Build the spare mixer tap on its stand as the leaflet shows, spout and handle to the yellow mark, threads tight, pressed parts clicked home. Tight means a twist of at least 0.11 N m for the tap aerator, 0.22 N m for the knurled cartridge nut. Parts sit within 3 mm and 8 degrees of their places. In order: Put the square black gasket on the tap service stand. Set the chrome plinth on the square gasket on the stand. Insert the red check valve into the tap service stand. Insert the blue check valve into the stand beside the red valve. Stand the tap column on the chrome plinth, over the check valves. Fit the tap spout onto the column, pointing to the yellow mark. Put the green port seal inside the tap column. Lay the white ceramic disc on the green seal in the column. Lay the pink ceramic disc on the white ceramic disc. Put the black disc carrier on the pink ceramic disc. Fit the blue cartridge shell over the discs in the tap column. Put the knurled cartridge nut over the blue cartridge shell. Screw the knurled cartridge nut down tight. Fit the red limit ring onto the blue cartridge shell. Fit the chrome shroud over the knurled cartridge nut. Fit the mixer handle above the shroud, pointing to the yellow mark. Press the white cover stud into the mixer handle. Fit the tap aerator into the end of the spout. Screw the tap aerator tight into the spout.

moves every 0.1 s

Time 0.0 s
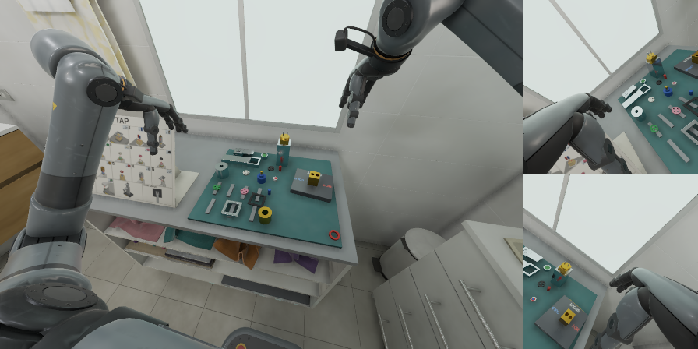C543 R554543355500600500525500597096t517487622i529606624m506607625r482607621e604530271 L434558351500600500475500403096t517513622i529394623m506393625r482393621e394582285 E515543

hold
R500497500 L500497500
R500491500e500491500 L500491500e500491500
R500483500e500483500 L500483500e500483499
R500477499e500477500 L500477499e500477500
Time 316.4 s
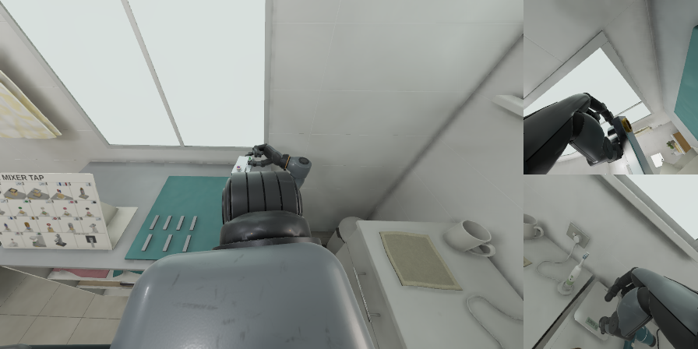C546 R628594203500600499600500499015t517525623i525568625m506544575r487540566e563566123 L485619390404499473526518405017t517477624i526431625m506456575r487459567e497619303 E585546

Lt500495500i500505500
Lt500495500i500505500
Lt500495499i500504499
Lt501491497i499509497m500500497r500500497
Lt501487496i499513495
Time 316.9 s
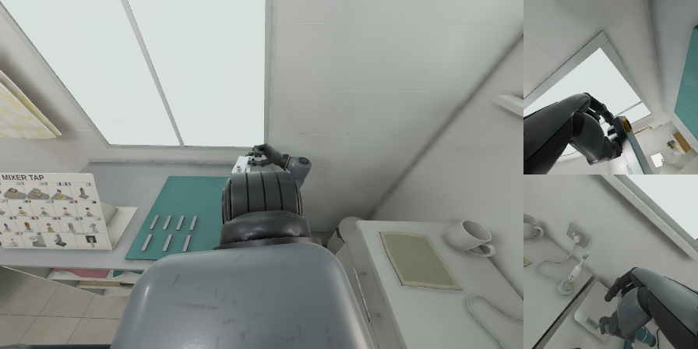C546 R628594203500600499600500499015t517525623i525568625m506544575r487540566e563566123 L485619390404499473526518405014t516475623i525433625m506456573r487459565e497619303 E585546

Li499513496m500500497r500500497
Lt502487497m500500497r500500497
L501498500m500500497r500500497
L504495501m500500497
L511494503m500500497r500500497
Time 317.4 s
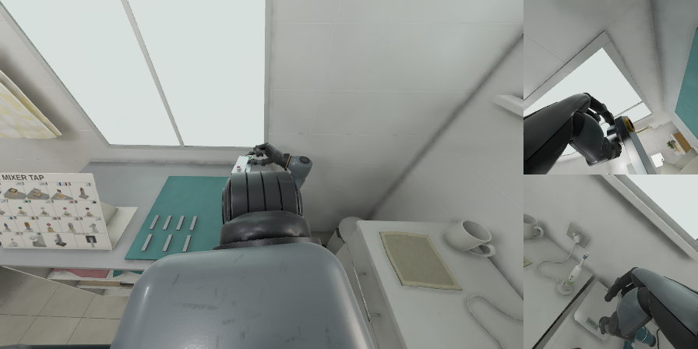C546 R628594203500600499600500499015t517525623i525568625m506544575r487540566e564566123 L487618390404499473526518405013t515474623i525434625m506456569r487459561e497619303 E585546

L520497505
L524503505500505500500t504487497m500500497r500499497
L522509503500513500500
L515514499500522500500m500500497r500499498
L506517495500529499500e460506468
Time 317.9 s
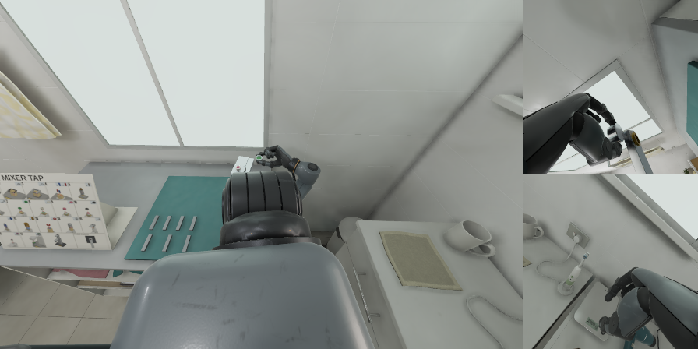C546 R628594203499600499600501499015t517525623i525568625m506544575r487540566e563566123 L497622393400499497503518402013t517474623i525433625m506456565r487458557e497619300 E585546

L499520494500532499500e438499472
L496521494500533500500i499513496m500499499r500499499e426488483
L489518494500527500500e429479493
L477512494499516500500e441475499
L473506495500507500500e456477504
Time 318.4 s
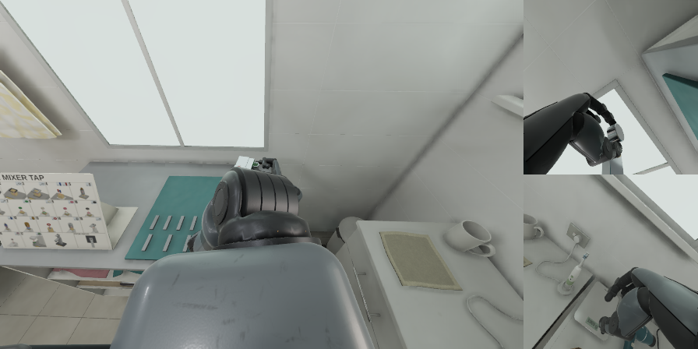C546 R628594203500600499600500499015t517525623i525568625m506544575r487540566e564566123 L491630391409499540460518410013t517474623i525433625m506455563r486457556e464613292 E585546

L477502496500502500500e472484503
L485500498e486492500
hold
hold
hold
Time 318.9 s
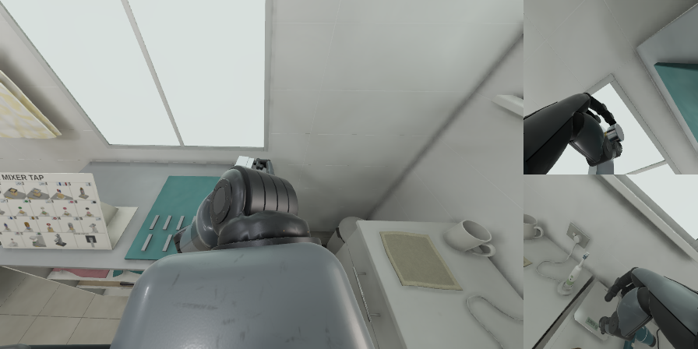C546 R628594203500600499600500499015t517525623i525568625m506544575r487540566e563566123 L486630391409499541459518410013t517474623i525433625m506455563r486457556e456608293 E585546

L499499499
L497498498
L496498498501501500500
L498498499
L500497500
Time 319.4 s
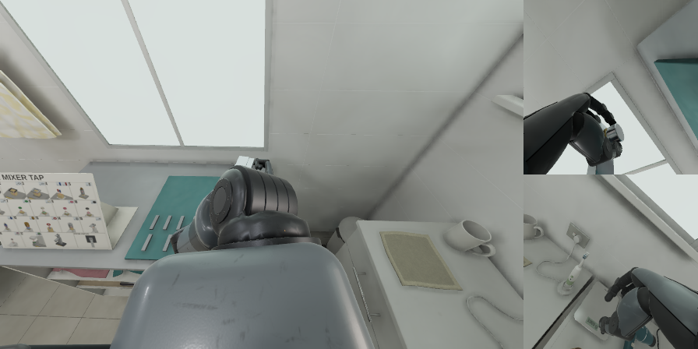C546 R628594203500600499600500499015t517525623i525568625m506544575r487540566e564566123 L485630390409499542459519411013t517474623i525433625m506455563r486457556e455607292 E585546

L500497500
L500498500
L500498500
L500497500
L500497500
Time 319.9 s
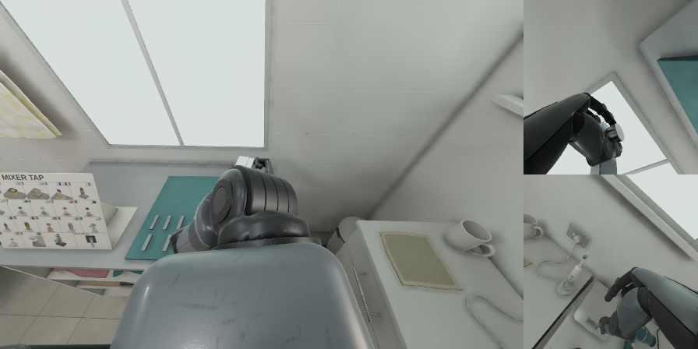C546 R628594203500600499600500499015t517525623i525568625m506544575r487540566e563566123 L485628390409499542459519411013t517474623i525433625m506455563r486457556e455607292 E585546

L500498500
hold
hold
L500498502500489500500
L501498504500477500500
L503499506500471500500
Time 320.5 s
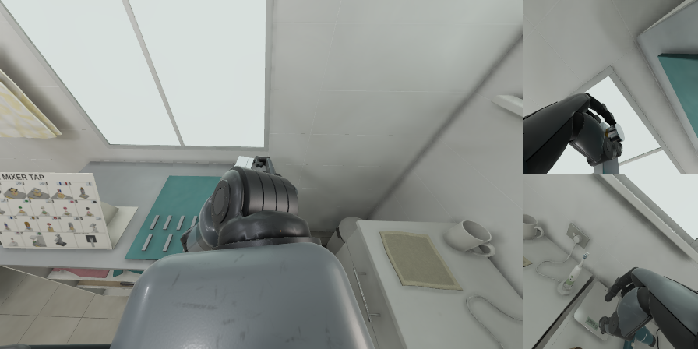C546 R628594203500600499600500499015t517525623i525568625m506544575r487540566e564566124 L485628390404499527474519405014t517475623i525434624m506455563r486457556e463611295 E585546

L503500506500468500500
L501499506500467500500e559510530
L500498505501467500500e564505527
L499498505501467500500e566499528
L499499505500468499500e563490533
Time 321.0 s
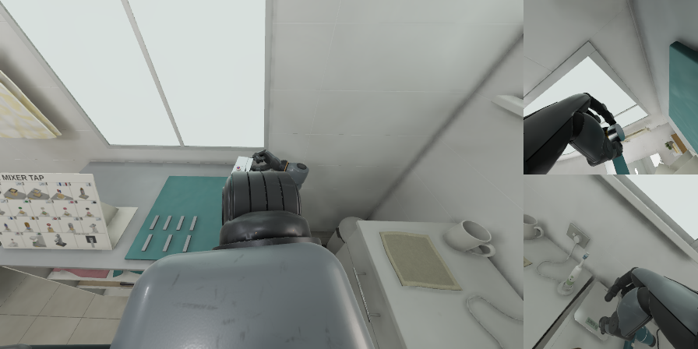C546 R628594203500600499600500499015t517525623i525568625m506544575r487540566e564566123 L484628391406499467532520408014t518475623i525434624m506455563r486457556e495616310 E585546

L499500505499470499500e554480536
L499500504499475500500e541474537
L500500501500485500500e523481524
L500500499
hold
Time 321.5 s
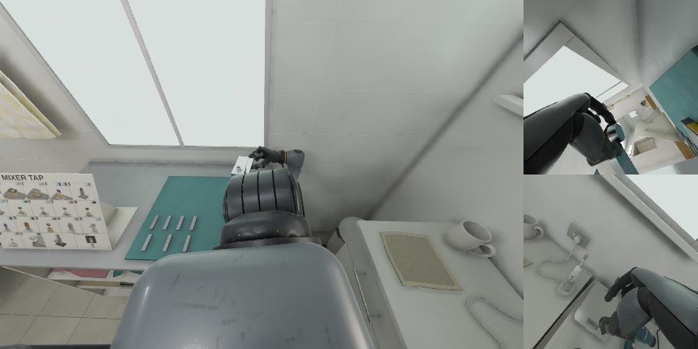C547 R628594203500600499600500499015t517525623i525568625m506544575r487540566e563566123 L485629391424499435564519425013t517474623i525433624m506455563r486457556e512607324 E585546

hold
hold
hold
hold
L500501499
L500503499
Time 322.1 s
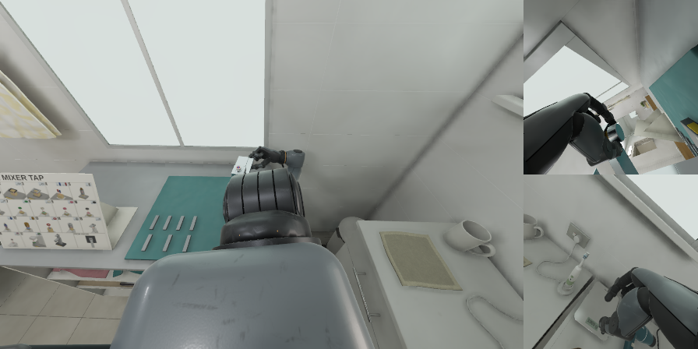C546 R628594203500600499600500499015t517525623i525568625m506544575r487540566e563566123 L485629391424499435563519425013t517474623i525433624m506455563r486457556e512607324 E585546

L500504499
L499504499
L499504499t502489498
hold
hold
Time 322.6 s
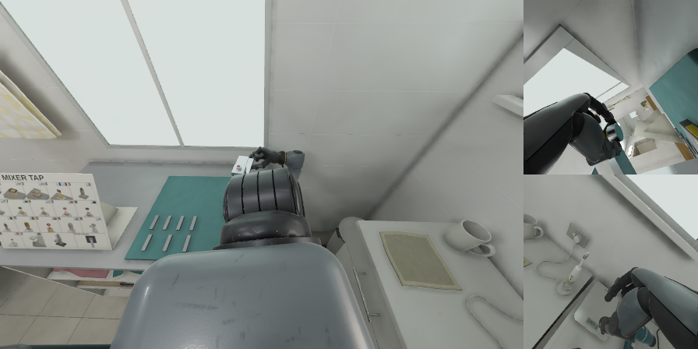C546 R628594203500600499600500499015t517525623i525568625m506544575r487540566e563566123 L485630392424499436563520425013t516473623i525432625m506455563r486457556e513606325 E585546

hold
hold
L499499498499500499500t501495499i499507499
L499496498499501499500t500501500i500501500
L499497499i500499500
L500499500500503500500t499501500i500498500
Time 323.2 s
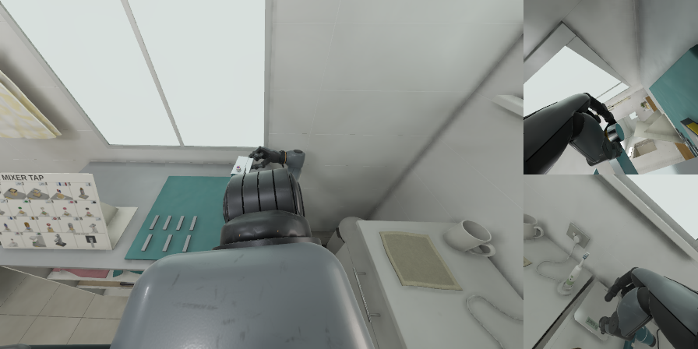C546 R628594203500600499600500499015t517525623i525568625m506544575r487540566e563566123 L485629391423499436563519424015t516475623i525431625m506455563r486457556e512607324 E585546

L501500499500513500500t500501500i500498500
L502500497500524500500t500502500i500497500
L502499494500532500500t500503500
L501499493500535501500
L500500493500536501500
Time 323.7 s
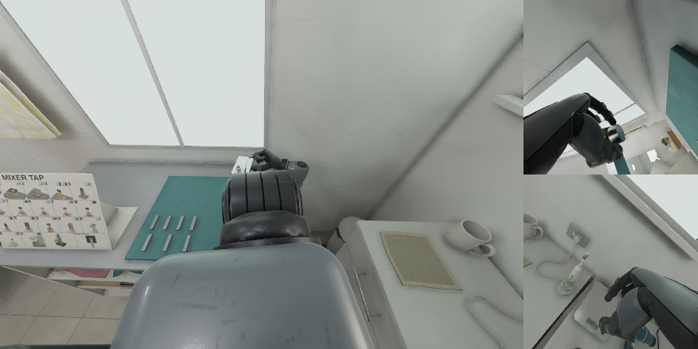C546 R628594203499600499600501499015t517525623i525568625m506544575r487540566e563566124 L485628391403500476524519405020t516478623i526428625m506455563r486457556e498619303 E585546

L500500493500536501500e443504451
L500500493500533500500e434492466
L499500494500529500500e433483482
L498501497499517500500t500499500e456485493
L498501499500506500500
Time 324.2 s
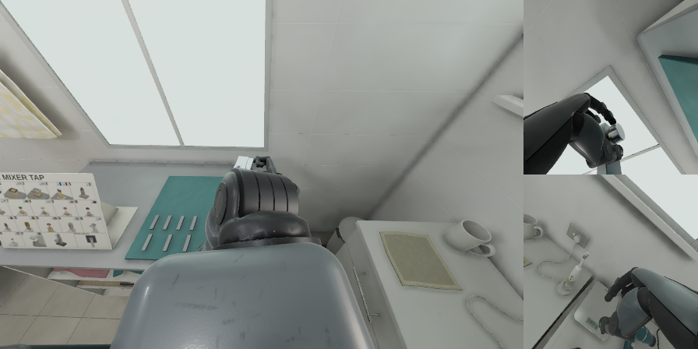C546 R628594203500600499600500499015t517525623i525568625m506544575r487540566e564566124 L485628390404500529471518406021t516479623i526428625m506455563r486457556e469615287 E585546

hold
hold
L500499501t501497500i500503500m500501512r500502511
L499499501500499500500t501495500i500505500e497498507
Lr500502509e496497509
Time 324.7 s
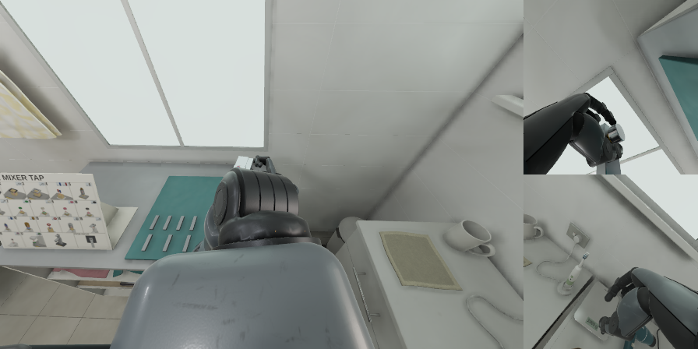C546 R628594203500600499600500499015t517525623i525568625m506544575r487540566e563566124 L485628390404500530471519406016t517476623i526430625m506457572r487460564e467615288 E585546

L499500501500499501500t500496500i499505500
L500500501500499500500t500498499i500503499e497498507
L500500501500497500500t500493498i499507498m500500498r500500498e499499510
L499500502500487500500t501488497i499511497m500500497r500500497e517505516
L500500504500477500500t501487497i499511497
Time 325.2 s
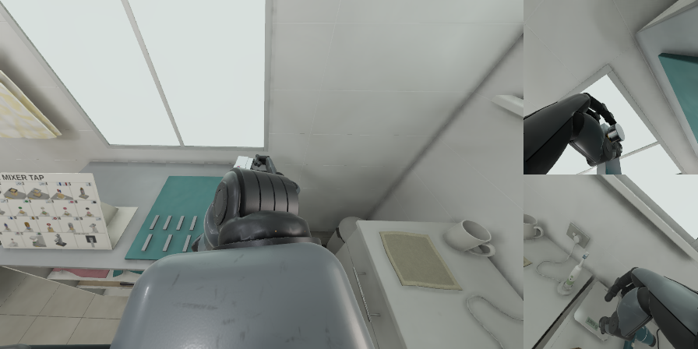C546 R628594203500600499600500499015t517525623i525568625m506544575r487540566e564566124 L485628391402499521479519404013t517474623i525433625m506456574r487460565e469615293 E585546

L500500507500470500500i499512497m500500497r500500497
L499500507500466500500m500500497r500500497
L497499507500465500500t502487497m500500497e558497540
L496499507500465500500m500500497r500500497e561490540
L496499506500467499500e556482539
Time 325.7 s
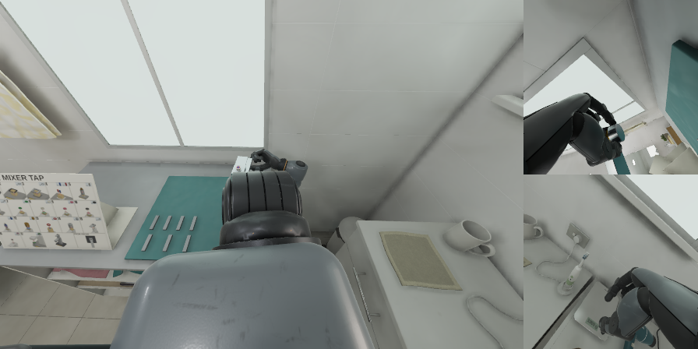C546 R628594203500600499600500499015t517525623i525568625m506544575r487540566e563566123 L484628392408499460539520410013t516474623i525433625m506456569r487460561e498615312 E585546

L497499504500473499500m500500497r500500497e544476537
L498500502500484499500e524483523
Lm500500497r500499498
hold
hold
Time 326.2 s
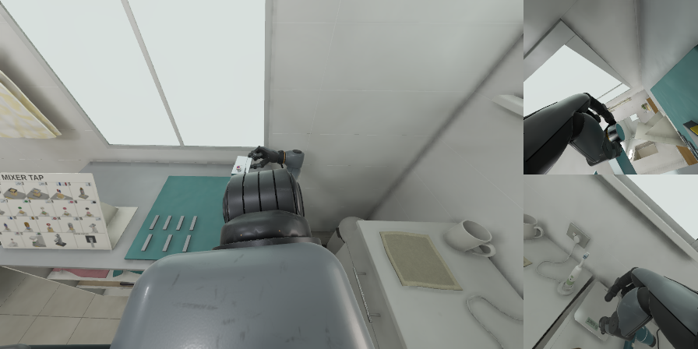C546 R628594203500600499600500499015t517525623i525568625m506544575r487540566e563566123 L484628392422500438561519423013t516474623i525433625m506456565r487459558e510608323 E585546

Lm500499498r500499499
hold
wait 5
L499500499t501494499i500506499
L499500499499501500500t500499500i500501500
Lt500501500i500499500e503502495
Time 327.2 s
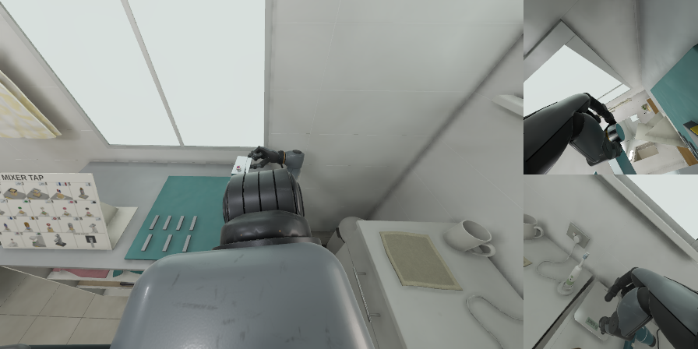C546 R628594203500600499600500499015t517525623i525568625m506544575r487540566e563566123 L483628392421499439560519422014t516474623i525432625m506455563r487458557e509609322 E585546

L499500499500503500500t500502500i500499500
L500500498500513500500t500502500i500498500
L501500497500523500500t500503500i500497500
L501499494500530500500t500504500i500496500
L501499493500534501500
